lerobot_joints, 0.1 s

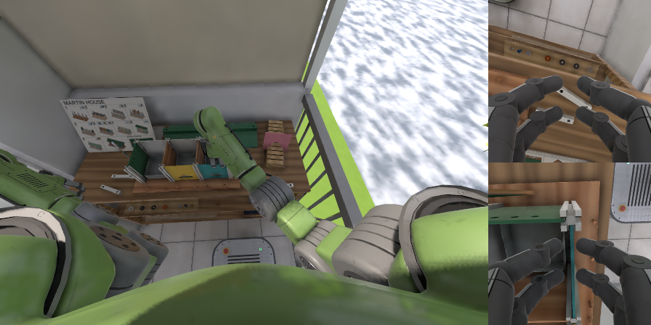R joints -36 8 61 39 128 137 -16, 483 91 192, 0 0 -100, -100 0 0, 12, tips 18 -14 147, 18 14 146, -18 14 147, -18 -14 147. L joints 60 13 58 39 125 141 -11, 334 642 216, 0 0 -100, -24 97 0, 13, tips 19 14 146, 18 -15 146, -18 -14 146, -18 15 147. Torso joints 778. Base. Camera 100 0 829, 50 -3 -86, -5 -100 0
{"right_j1.pos": -35.6, "right_j2.pos": 7.5, "right_j3.pos": 60.5, "right_j4.pos": 39.2, "right_j5.pos": 128.1, "right_j6.pos": 136.9, "right_j7.pos": -16.0, "right_grip.pos": 10, "right_thumb_x.pos": 18.3, "right_thumb_y.pos": -14.1, "right_thumb_z.pos": 146.8, "right_index_x.pos": 18.4, "right_index_y.pos": 14.4, "right_index_z.pos": 146.3, "right_middle_x.pos": -18.4, "right_middle_y.pos": 14.2, "right_middle_z.pos": 146.5, "right_ring_x.pos": -18.4, "right_ring_y.pos": -14.0, "right_ring_z.pos": 146.7, "left_j1.pos": 60.3, "left_j2.pos": 13.2, "left_j3.pos": 57.8, "left_j4.pos": 38.8, "left_j5.pos": 125.0, "left_j6.pos": 141.5, "left_j7.pos": -11.3, "left_grip.pos": 10, "left_thumb_x.pos": 18.5, "left_thumb_y.pos": 14.3, "left_thumb_z.pos": 146.2, "left_index_x.pos": 18.4, "left_index_y.pos": -14.6, "left_index_z.pos": 146.4, "left_middle_x.pos": -18.4, "left_middle_y.pos": -14.5, "left_middle_z.pos": 146.4, "left_ring_x.pos": -18.4, "left_ring_y.pos": 14.7, "left_ring_z.pos": 146.8, "t1.pos": 778.4, "forward.pos": 0.0, "left.pos": 0.0, "turn_left.pos": 0.0}

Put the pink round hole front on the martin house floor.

{"right_j1.pos": -34.1, "right_j2.pos": 7.0, "right_j3.pos": 68.3, "right_j4.pos": 35.4, "right_j5.pos": 122.8, "right_j6.pos": 144.0, "right_j7.pos": -22.9, "right_grip.pos": 10, "right_thumb_x.pos": 18.3, "right_thumb_y.pos": -13.8, "right_thumb_z.pos": 146.8, "right_index_x.pos": 18.4, "right_index_y.pos": 13.7, "right_index_z.pos": 146.2, "right_middle_x.pos": -18.4, "right_middle_y.pos": 13.9, "right_middle_z.pos": 146.5, "right_ring_x.pos": -18.4, "right_ring_y.pos": -14.2, "right_ring_z.pos": 146.7, "left_j1.pos": 60.3, "left_j2.pos": 13.2, "left_j3.pos": 57.8, "left_j4.pos": 38.8, "left_j5.pos": 124.9, "left_j6.pos": 141.5, "left_j7.pos": -11.3, "left_grip.pos": 10, "left_thumb_x.pos": 18.5, "left_thumb_y.pos": 14.3, "left_thumb_z.pos": 146.2, "left_index_x.pos": 18.4, "left_index_y.pos": -14.6, "left_index_z.pos": 146.5, "left_middle_x.pos": -18.4, "left_middle_y.pos": -15.0, "left_middle_z.pos": 146.7, "left_ring_x.pos": -18.4, "left_ring_y.pos": 14.8, "left_ring_z.pos": 146.0, "t1.pos": 778.5, "forward.pos": 0.2, "left.pos": -0.1, "turn_left.pos": 0.0}
